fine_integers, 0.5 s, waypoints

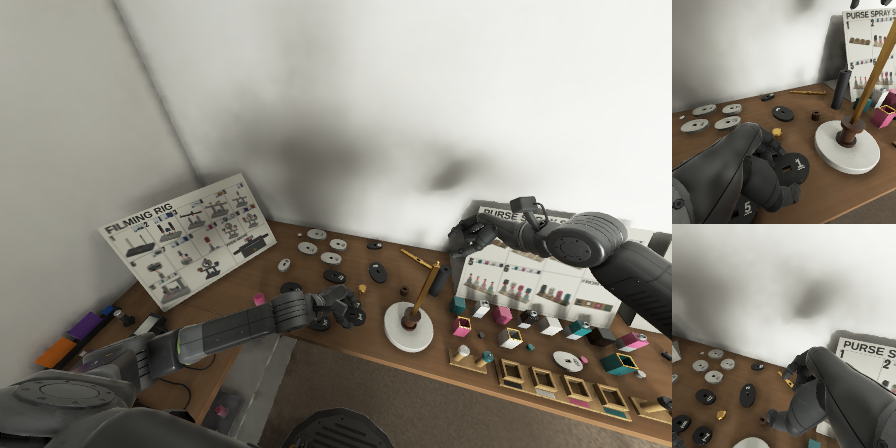R 514 -160 1036, -1 58 -82, 100 3 1, 31, tips 15 15 124, 15 78 126, 6 44 74, -10 40 66, -21 39 59. L 370 56 839, 0 -53 -85, -100 0 0, 28, tips 16 -16 124, 14 -75 125, 7 -44 70, -10 -40 62, -21 -40 56. Base. Head 15 42. Camera 78 22 1438, 71 20 -67, 26 -97 0
51437,-15973,103579,-18401,-18981,-5914,3088,1523,1505,12436,1472,7833,12553,638,4354,7405,-1001,4019,6590,-2135,3890,5948,36986,5585,83935,19111,-19033,5500,2837,1557,-1607,12410,1436,-7523,12514,658,-4366,7046,-973,-3999,6245,-2128,-3956,5646,0,0,0,2640,7243

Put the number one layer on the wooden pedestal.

51465,-15998,103556,-18402,-18976,-5908,3095,1584,1548,12432,1469,7829,12554,640,4353,7360,-1006,4076,6564,-2108,3892,5956,39662,2774,95429,19947,-18354,5712,1388,1702,-3697,12021,1692,-5514,12069,659,-4371,6491,-970,-4003,5850,-2087,-4045,5258,-1,3,-1,2662,7244
